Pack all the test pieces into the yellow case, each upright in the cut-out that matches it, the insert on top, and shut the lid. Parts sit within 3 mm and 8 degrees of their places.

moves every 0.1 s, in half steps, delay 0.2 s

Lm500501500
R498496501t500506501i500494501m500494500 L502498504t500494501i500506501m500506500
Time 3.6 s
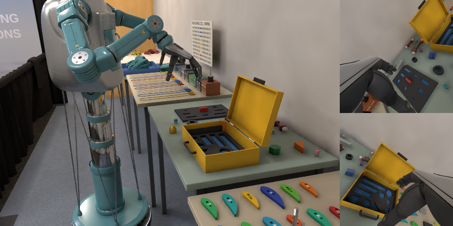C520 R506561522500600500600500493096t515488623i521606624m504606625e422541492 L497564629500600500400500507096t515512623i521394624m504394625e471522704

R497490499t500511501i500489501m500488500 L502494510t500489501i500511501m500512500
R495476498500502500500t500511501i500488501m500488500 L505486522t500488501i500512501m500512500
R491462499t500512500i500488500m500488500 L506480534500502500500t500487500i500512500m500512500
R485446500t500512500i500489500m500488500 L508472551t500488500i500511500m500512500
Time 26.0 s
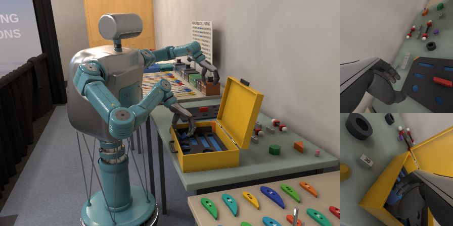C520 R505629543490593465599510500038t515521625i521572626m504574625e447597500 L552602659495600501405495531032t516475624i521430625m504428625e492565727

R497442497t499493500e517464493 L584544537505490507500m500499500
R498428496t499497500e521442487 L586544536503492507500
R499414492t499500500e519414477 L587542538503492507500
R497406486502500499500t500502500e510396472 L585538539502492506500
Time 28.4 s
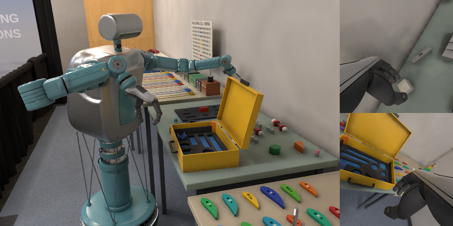C520 R472594498500600500592500461044t515517625i521576626m504576625e383561480 L595626679481598503403481514038t515480624i521427626m504427626e512583705

hold
L502510499
L504522498
L502528499
L500528500
L500522500
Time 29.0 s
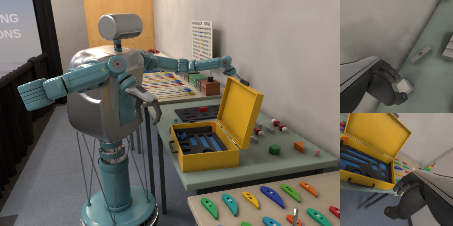C520 R472594498500600500592500461044t515517625i521576626m504576625e383561480 L595628679481598503403481514038t515480624i521427626m504427626e513583704

L502514499
L500508500
hold
hold
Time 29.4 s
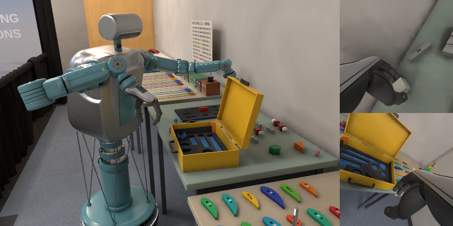C520 R472594498500600500592500461044t515517625i521576626m504576625e383561480 L595633679481598503403481514038t515480624i521427626m504427626e512585704

hold
Lt500494500i500506500m500505500
hold
Li500507500m500506500
Lt501500500m500506500
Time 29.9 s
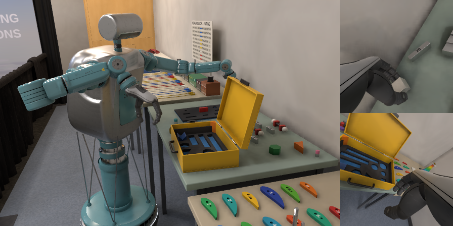C520 R472594498500600500592500461044t515517625i521576626m504576625e383561480 L595633679481598503403481514036t515479624i521428626m504428626e512585704

Lt500498499i500503499m500501499
Lt501490498i500506498m500502499
Lt501481495i500510497m500503498
Lt502477494i499514496m500506498
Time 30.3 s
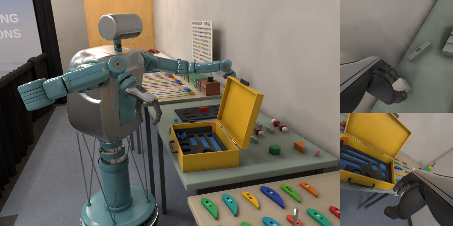C520 R472594498500600500592500461044t515517625i521576626m504576625e383561480 L595633679481598503403481514029t515477625i521433626m504433626e512585704

hold
Lm500507498
Li500515495
hold
